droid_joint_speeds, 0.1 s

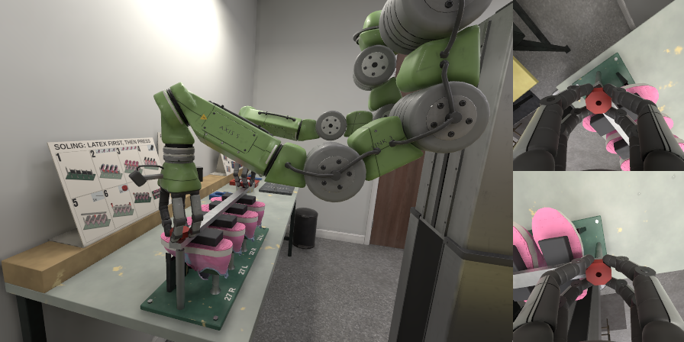R joints 6 -23 94 28 43 -123 136, 492 -237 995, 0 0 -100, -15 -99 0, 11, tips 19 -13 146, 18 14 146, -18 16 146, -18 -15 146. L joints 4 -10 55 70 65 -154 -155, 488 227 995, 0 0 -100, 81 -58 0, 13, tips 19 14 146, 18 -15 146, -18 -15 146, -18 16 146. Torso joints 824. Base. Camera 224 638 1219, 24 -95 -18, -97 -25 5

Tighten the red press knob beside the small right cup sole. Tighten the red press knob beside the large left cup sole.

[-0.02, -0.04, 0.02, 0.03, 0.00, -0.01, -0.07, 0.95, 0.000, -0.071, 0.020, 0.000, 0.091, 0.030, 0.000, 0.091, 0.030, 0.000, -0.091, 0.030, 0.00, -0.02, 0.04, -0.03, -0.03, 0.03, 0.15, 0.99, 0.010, 0.051, 0.011, 0.000, -0.071, 0.020, 0.000, -0.071, 0.020, 0.000, 0.071, 0.021, 0.000, 0.000, 0.000, 0.00]
